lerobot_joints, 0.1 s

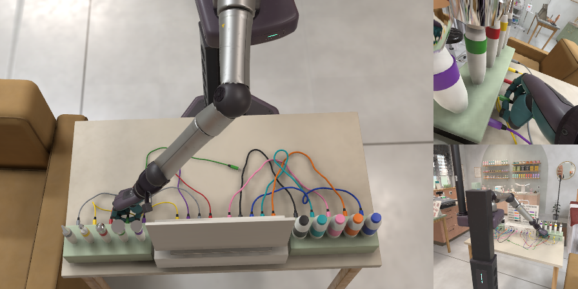R joints 15 99 -42 64 58 2 50, 503 -455 830, 34 -8 -94, -23 -97 0, 0, tips 17 36 106, 19 56 108, 7 44 64, -10 41 57, -22 41 52. Torso joints 918. Base. Camera 1149 -285 2581, -44 8 -90, 22 98 -1
{"j1.pos": 15.4, "j2.pos": 99.4, "j3.pos": -42.1, "j4.pos": 64.3, "j5.pos": 57.9, "j6.pos": 1.6, "j7.pos": 49.8, "grip.pos": 0, "thumb_x.pos": 17.3, "thumb_y.pos": 36.1, "thumb_z.pos": 105.7, "index_x.pos": 18.5, "index_y.pos": 56.3, "index_z.pos": 107.9, "middle_x.pos": 6.6, "middle_y.pos": 44.4, "middle_z.pos": 63.5, "ring_x.pos": -9.8, "ring_y.pos": 41.2, "ring_z.pos": 57.1, "little_x.pos": -21.5, "little_y.pos": 40.6, "little_z.pos": 51.7, "t1.pos": 918.2, "forward.pos": 0.0, "left.pos": 0.0, "turn_left.pos": 0.0}

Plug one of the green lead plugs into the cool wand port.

{"j1.pos": 16.2, "j2.pos": 98.5, "j3.pos": -40.3, "j4.pos": 65.3, "j5.pos": 57.0, "j6.pos": 0.1, "j7.pos": 48.8, "grip.pos": 0, "thumb_x.pos": 19.7, "thumb_y.pos": 51.9, "thumb_z.pos": 95.7, "index_x.pos": 22.5, "index_y.pos": 39.4, "index_z.pos": 96.6, "middle_x.pos": 6.6, "middle_y.pos": 44.5, "middle_z.pos": 63.4, "ring_x.pos": -9.9, "ring_y.pos": 41.7, "ring_z.pos": 56.6, "little_x.pos": -21.2, "little_y.pos": 40.7, "little_z.pos": 51.8, "t1.pos": 918.2, "forward.pos": 0.0, "left.pos": 0.0, "turn_left.pos": 0.0}
